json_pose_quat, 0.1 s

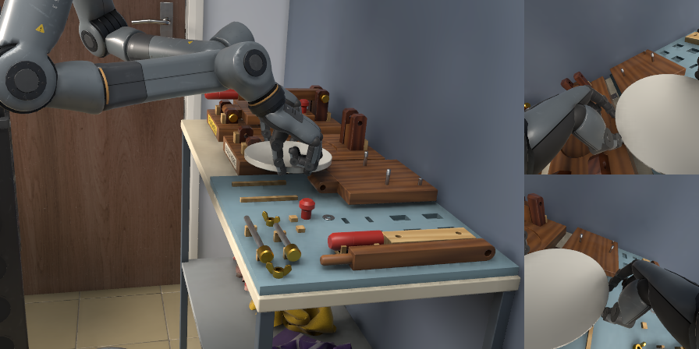R 409 -260 884, 6 18 -98, 88 -48 -4, 17, tips 15 24 123, 26 71 125, 6 44 74, -13 40 66. L 466 -84 883, -6 -19 -98, -99 11 4, 18, tips 16 -22 123, 26 -69 125, 6 -44 75, -13 -40 67. Base. Camera -91 -1167 1246, 41 85 -34, 91 -41 6
{"right": {"position": [0.409, -0.260, 0.884], "rotation": [0.064, -0.856, -0.508, -0.072], "gripper": 0.017, "thumb": [0.015, 0.024, 0.123], "index": [0.026, 0.071, 0.125], "middle": [0.006, 0.044, 0.074], "ring": [-0.013, 0.040, 0.066]}, "left": {"position": [0.466, -0.084, 0.883], "rotation": [0.085, 0.666, -0.740, 0.052], "gripper": 0.018, "thumb": [0.016, -0.022, 0.123], "index": [0.026, -0.069, 0.125], "middle": [0.006, -0.044, 0.075], "ring": [-0.013, -0.040, 0.067]}, "base": [0.000, 0.000, 0.000]}

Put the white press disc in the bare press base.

{"right": {"position": [0.452, -0.234, 0.886], "rotation": [0.065, -0.847, -0.521, -0.081], "gripper": 0.015, "thumb": [0.017, 0.025, 0.123], "index": [0.026, 0.070, 0.125]}, "left": {"position": [0.500, -0.075, 0.886], "rotation": [0.088, 0.664, -0.740, 0.062], "gripper": 0.017, "thumb": [0.020, -0.022, 0.124], "index": [0.026, -0.066, 0.125]}}
